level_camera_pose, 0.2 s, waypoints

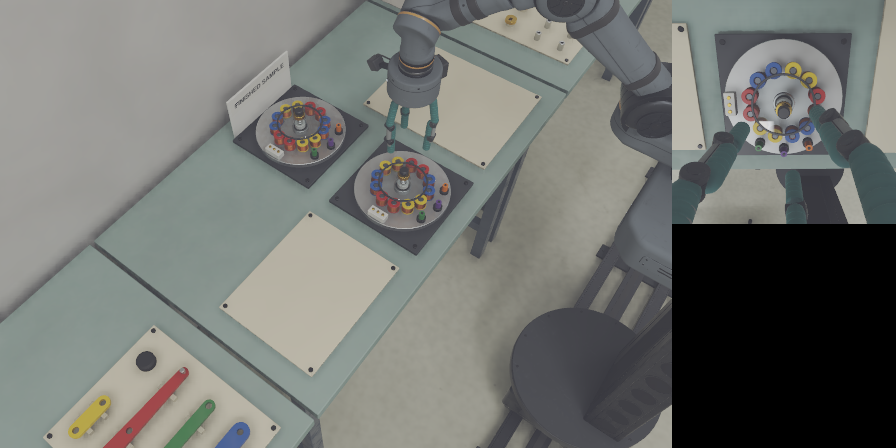R 129 987 855, 0 100 0, -8 0 100, 70. Base. Camera 2035, -2 84 55, 100 2 0
R532747464500600500492500600070 B500500500

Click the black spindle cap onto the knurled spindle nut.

R532745464501600500492500600070
